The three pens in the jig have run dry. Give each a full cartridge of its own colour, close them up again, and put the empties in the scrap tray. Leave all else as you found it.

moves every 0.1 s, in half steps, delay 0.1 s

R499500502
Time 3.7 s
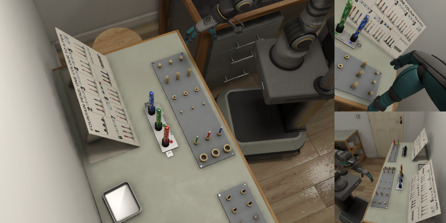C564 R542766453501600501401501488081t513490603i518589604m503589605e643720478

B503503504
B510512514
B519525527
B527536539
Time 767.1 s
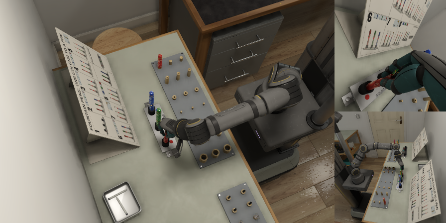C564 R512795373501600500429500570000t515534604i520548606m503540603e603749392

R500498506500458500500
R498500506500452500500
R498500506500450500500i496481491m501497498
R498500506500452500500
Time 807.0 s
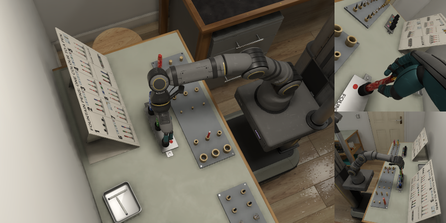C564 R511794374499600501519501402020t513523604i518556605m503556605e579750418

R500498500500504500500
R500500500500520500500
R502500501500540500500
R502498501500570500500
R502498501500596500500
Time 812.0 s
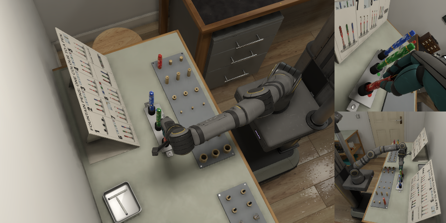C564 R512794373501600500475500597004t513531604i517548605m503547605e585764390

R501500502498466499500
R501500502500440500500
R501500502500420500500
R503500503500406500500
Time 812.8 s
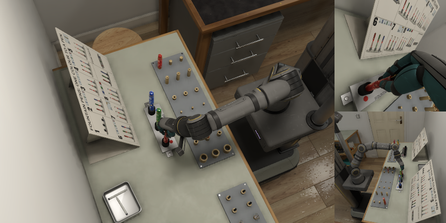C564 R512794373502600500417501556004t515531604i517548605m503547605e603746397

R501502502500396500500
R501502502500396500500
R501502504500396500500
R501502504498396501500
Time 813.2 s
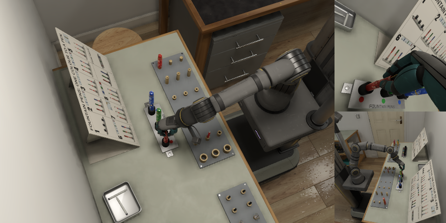C564 R512794374502600501400502503004t514531604i517548605m503547605e607738409

R500502506498396501500t497511496m500496498
R498500506498398501500
R499500504499398502500
R499498504498396501500
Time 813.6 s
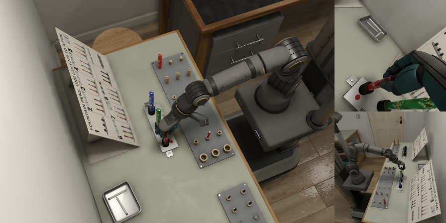C564 R512794374501600502414502450004t513532604i517549605m503548605e605735418

R499498504498396501500
R499500504498396501500
R499500504498396501500
R497500503498396499500
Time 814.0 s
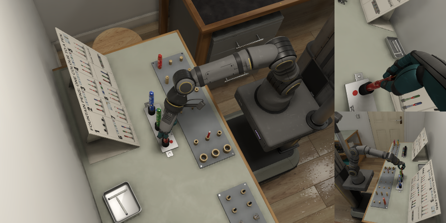C564 R512794374500600502453502412004t513532604i517548605m503548605e597738420

R497500503498398499500
R497500503496410499500
R497500503498428499500
R497500503498454499500
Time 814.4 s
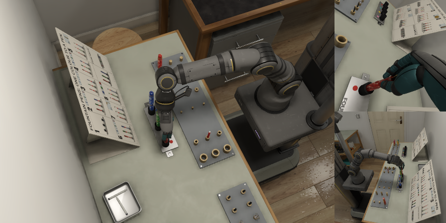C564 R512794375499600501503501400004t513532604i517548605m503548605e585745420

hold
Rm501494497
hold
hold
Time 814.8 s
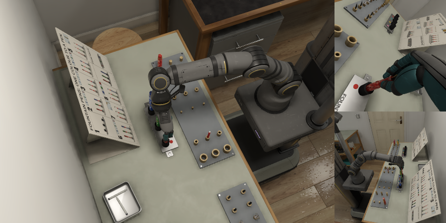C564 R512794375499600501518501402004t513532604i517548605m503548605e580749419

Rt499508497i500495498m501495498
Rt500503499i500498499m500498499
Rt500499500i500501500m500501500
Rt500499500i500501500
R500500500t500498500i500502500m500502500
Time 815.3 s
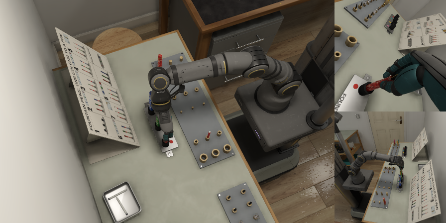C564 R512794375499600501518501402007t513530604i518550605m503550605e579749419

Rt500498500i500502500m500503500
Rt500494500i499506500m500506500
Rt500494500i500506500
Ri500503500
Rt500497500
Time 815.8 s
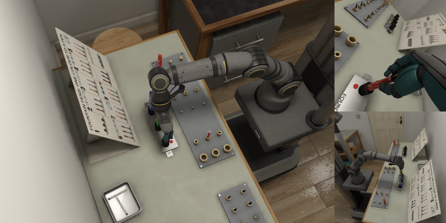C564 R512794375499600501518501402017t513526604i517555605m503555605e579749419

hold
hold
R499500502500502500500
R499498502500518500500e516486495
R498498499500540500500
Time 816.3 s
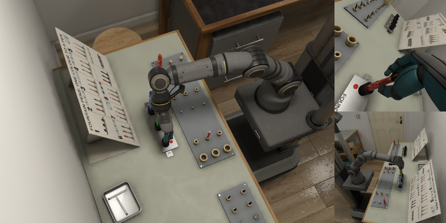C564 R512794375499600501518501402020t513523604i517556605m503556605e580749419

R501498498500572500500m501500500
R500498500500596500500
R500498500500614500500
R499498502500622500500
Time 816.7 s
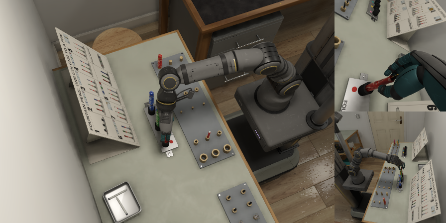C564 R512794374500600501480501402020t513523604i517556605m504556605e587743419

R499498502500624500500
R502498501499624502500
R500500500499624502500
R501500498499624502500
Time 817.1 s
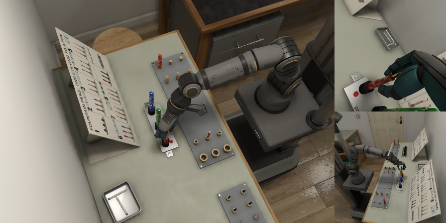C564 R512794375502600502423503436020t513523604i517556605m504556605e601736420

R497498497501626504500
R497496497501626504500
R494494498503626505500e506530412
R494492500503626505500
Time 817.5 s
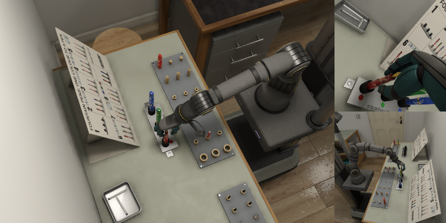C564 R513795374503600500400503498020t513523604i517556605m504556605e607736414

R494494498503628503500
R497494497503628503500
R499498498504628501500
R500500500504624499500
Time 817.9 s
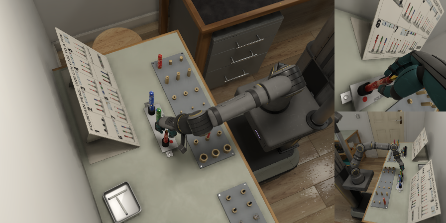C564 R512794374502600499422502562020t513523604i517556605m504556605e604744399

R500504500502606499500
R502506501502584499500
R502506501502554499500
hold
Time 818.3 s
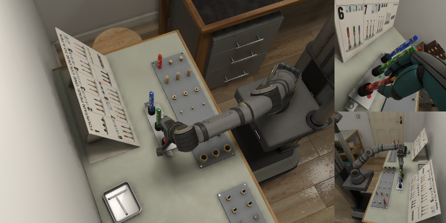C564 R511794373500600499467501594020t513523604i517556605m504556605e591759390

R501502502
hold
hold
hold
Rt500502500i500499500m500497500
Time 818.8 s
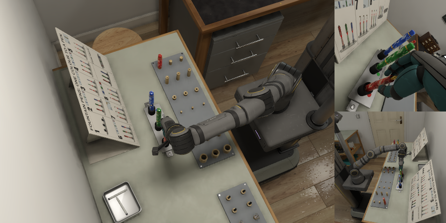C564 R512794373501600500475501597020t513523604i517556605m504556605e586764390

Rt500504500i500497500m500495500
Ri500497500
Rt500503500i500496500m500495500
Rt500503500i500496500m500495500
Rt500503500i500496500m500495500
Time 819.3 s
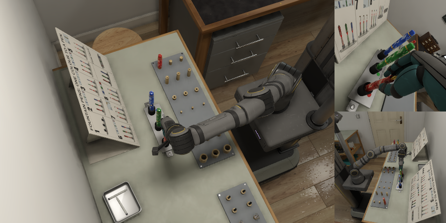C564 R512794373501600500475501597013t513526604i517552605m504551605e586764390

Rt500503500i500496500m500495500
Rt500499500i500496500m500495500
Rt500502499i500499499m500499499
Rt500508497i500496498m500499498
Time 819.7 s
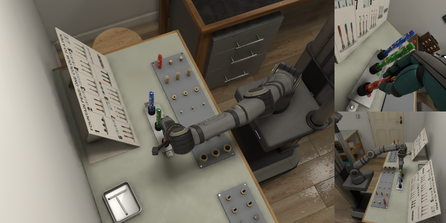C564 R512794374501600500475500597007t513527604i518549605m504546606e586764390

Rt501514495i500494497m500497497
Rt501513496i500493498
Rt501511497
Rt501508498i499494498m500497499
Rt501506498i499495498
hold
Rt501507498m500498499
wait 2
R500500500500484500500
R500500500500466500500
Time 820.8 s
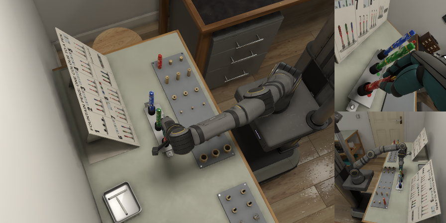C564 R512794373501600500475500597005t513529604i518548605m503546605e586764390

R499498502498440499500
R499498502498420499500
R501498502500406500500
R501500502500400500500
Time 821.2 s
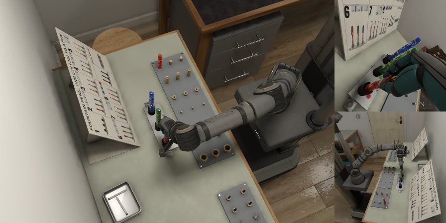C564 R512794373502600499451501587005t514529604i518548605m503546605e594755391

R502500501500398500500
R502500501500398500500t499509497
R502500501499398502500t499510497i499494498m500498499
R501500502499398502500t499511496i499493497m500497499
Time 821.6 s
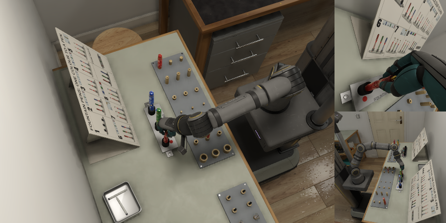C564 R512794374502600501413501549005t514530604i518548605m503545605e605743400

R501500502498398499500
R501500504498398499500i500492497
R501500504498398499500
R501500504500398500500
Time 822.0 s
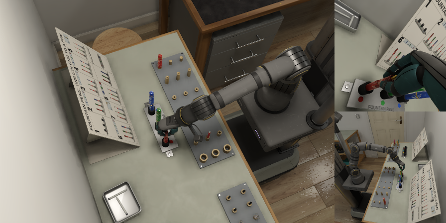C564 R512794374502600501400502495004t514531603i517549605m503546605e607737413

R499498504499398502500
R499498504498398501500
R499498504496398501500t499508498i499491497m501496498
R499498504496396499500
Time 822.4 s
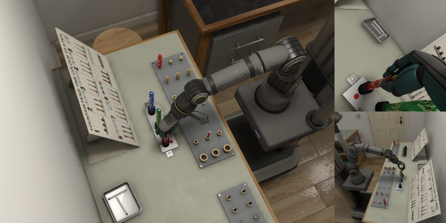C564 R512794374500600503417502444003t513532603i518549605m503546605e604736419

R499498502496396499500
R501500502498396499500
R501500502498396499500
R499500502499398498500
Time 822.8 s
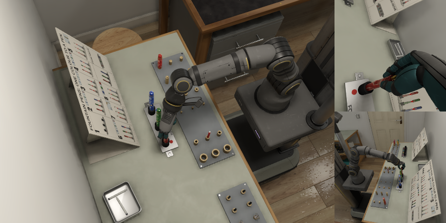C564 R512794375499600502460502409004t513531604i518549605m503547605e595739420

R499500502497412497500
R499500502497430497500
R501500504499456498500
R501500502499476498500
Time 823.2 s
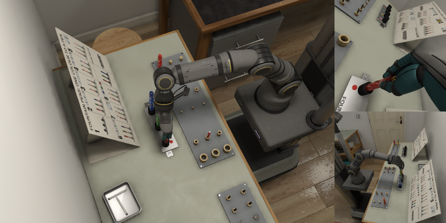C564 R512794374498600501508501400004t512531604i518548605m503546605e582747419

hold
hold
R501500502
hold
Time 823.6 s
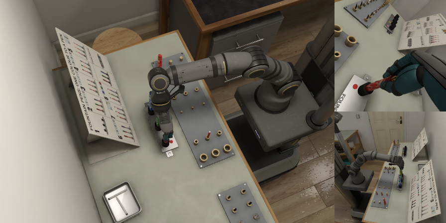C564 R511794374499600500519500402004t512531604i518548605m503546605e579749419

Rt500507497i500495498m500496498
Rt500502499i500498499m500499499
R499500502t500499500i500501500m500501500
Rt500499500i500501500m500502500
Rt500498500i500502500m500502500
Rt500498500i500502500m500503500
Rt500494500i500506500m500508500
Ri500506500m501509500
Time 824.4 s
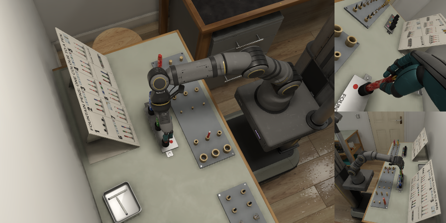C564 R511794375499600500519500402010t512528604i518551605m503550605e579750419

Ri500504500m501506500
Rm500502500
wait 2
R500498500500504500500
R500498500500518500500e521482494
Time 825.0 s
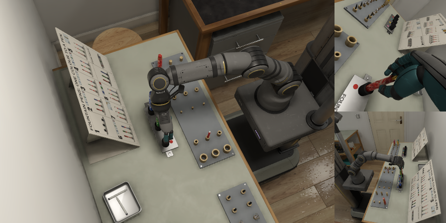C564 R511794375499600500518500402021t512523604i518556605m503557605e579750419

R500498500500540500500
R500498500500570500500
R499500502502598501500
R501498502502614501500
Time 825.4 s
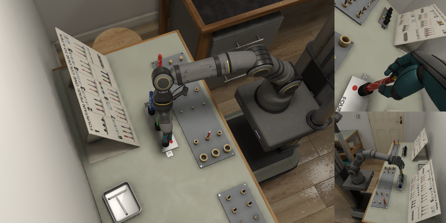C564 R511794374500600501501501400021t512523604i518556605m503557605e584746419

R502498501500622500500
R502498501499624502500
R500498500499624502500
R501498498499624502500
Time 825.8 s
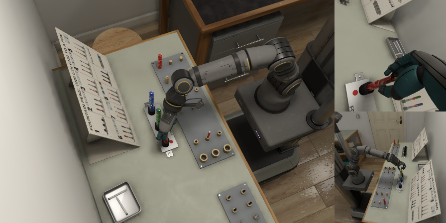C564 R512795375501600502442502419021t512523604i518556605m503557605e598737419

R499498498499624502500
R497496497501626504500
R492496498501626504500
R492494498503626505500
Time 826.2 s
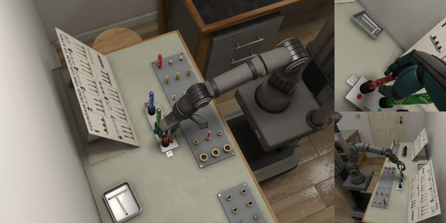C564 R513795374503600501404503473021t512523604i518556605m503557605e606735416

R494494500503628505500e493548400
R496494501505628504500
R498496499503628503500
R498496499504626501500
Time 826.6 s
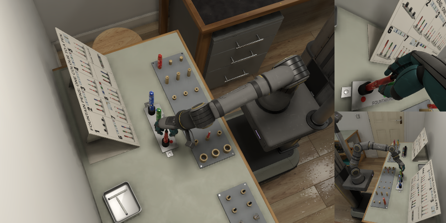C564 R512794374502600499408502540021t512523604i518556605m503557605e605741403

R498500499504624501500
R500502500502606499500
R502504501502584499500
R504504501501554498500
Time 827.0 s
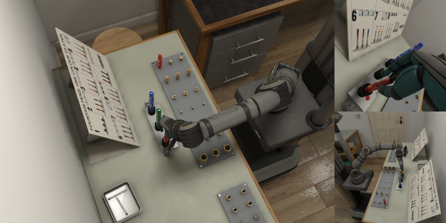C564 R511794373501600499453501588021t512523604i518556605m503557605e594756391

hold
hold
hold
hold
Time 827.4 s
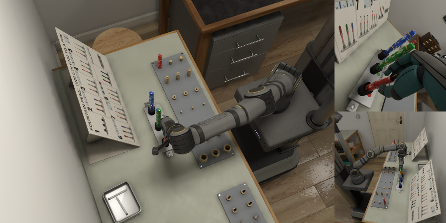C564 R512794373501600499474501597021t512523604i518556605m503557605e586763390

hold
Rt501502500i500499500m500498500
Rt501504500i500497500m500495500
hold
Rt500503500i500497500m500495500
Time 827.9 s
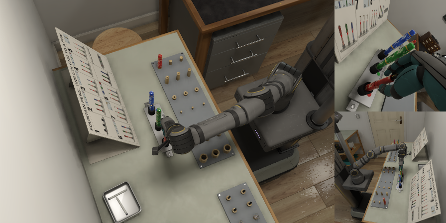C564 R512794373501600499475501597016t513525604i518555605m503554605e586764390

Rt500503500i500497500m500495500
Ri500497500m500495500
Rt500503500i500496500m500495500
Rt500503500m500495500
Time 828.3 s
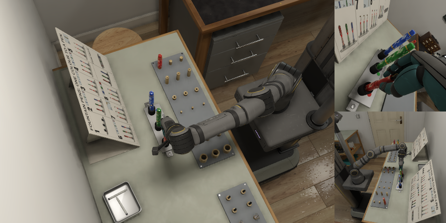C564 R512794373501600499475501597009t513528604i518551605m503548605e586764390

Rt500498500i500496500m500495500
Rt500502499i500499499m500499499
Rt501508497i499496498m501499498
Rt501511497
Rt501509498
Rt500508498i500495499m500497499
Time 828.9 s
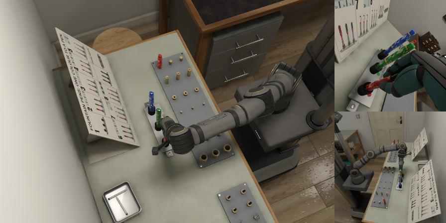C564 R512794373501600499475501597005t513530604i517549605m504546605e586764390

hold
R499500502500498500500i500494498
R499500502500484500500t500508497
R499500502500468500500
R499498502500442500500t500509497
R501498502500422500500
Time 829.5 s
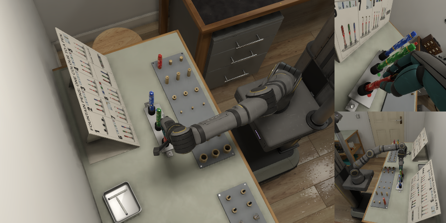C564 R512794373501600499469501595005t513530604i518549605m503546605e588761390

R502498501500406500500
R504498501500400500500t501510497i499494498m500496498
R504498501500398500500
R504500501500396500500t501512496i500493497
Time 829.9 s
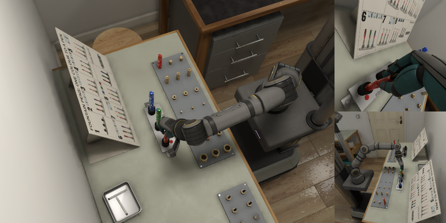C564 R512794373502600500430501572004t513530604i518549605m503545605e601749394

R502500501499396502500i500492497
R502500501499398502500t500511496i500491497
R500500500498398501500
R500498500498398499500
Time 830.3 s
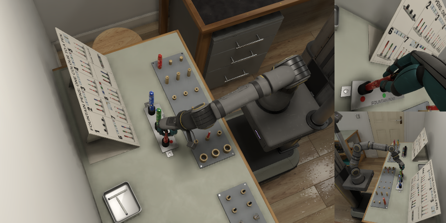C564 R512794374501600501403501523003t514532604i518550605m503544604e607739407

R500498500498398499500
R499498502500398500500
R499498502499398502500
R498498501499396502500
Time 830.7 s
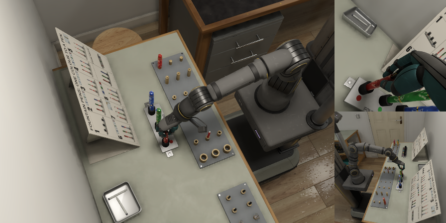C564 R512794374502600501405502469002t514532603i519550605m503545604e606735417

R498498501498396501500t499509497
R498498501498396501500
R500498500498396501500
R500498500498396501500
